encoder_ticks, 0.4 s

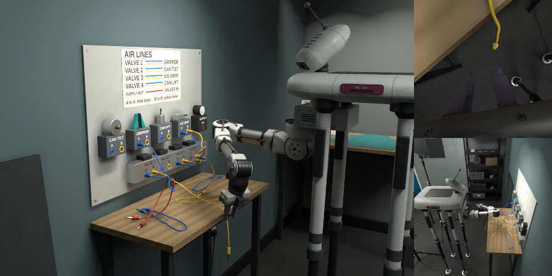R joints 5 96 -101 142 79 -97 -18, 436 235 885, 30 -16 -94, -44 -90 1, 27. Torso joints 661. Base. Camera -270 1587 1491, 50 -84 -19, -86 -51 0
2107,3142,893,3661,2952,944,1849,27,661,0,0,2048

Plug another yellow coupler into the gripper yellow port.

1788,3122,562,3620,2817,869,2131,27,662,0,0,2048
